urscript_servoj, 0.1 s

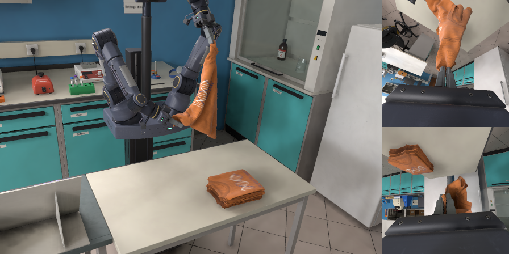R joints -10 26 -8 114 68 45 -129, 464 -22 265, 24 84 -50, -97 25 -4, 4. L joints -1 9 58 66 -54 100 64, 417 137 625, 62 9 -78, -38 90 -20, 3. Torso joints 575. Base. Camera 1665 -644 898, -79 44 -43, 47 88 6
servoj([-0.1669, 0.4521, -0.1434, 1.9824, 1.1811, 0.7823, -2.2554]) # right
rq_move(245) # right
servoj([-0.0249, 0.1619, 1.0168, 1.1508, -0.9502, 1.7522, 1.1143]) # left
rq_move(249) # left
set_torso([0.575])
set_base([0.000, 0.000, 0.0000])

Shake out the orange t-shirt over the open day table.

servoj([-0.2129, 0.3684, -0.2132, 1.9382, 0.9611, 0.8394, -2.0587]) # right
rq_move(241) # right
servoj([-0.0113, 0.1761, 1.0005, 1.1031, -0.8884, 1.8049, 1.1836]) # left
rq_move(250) # left
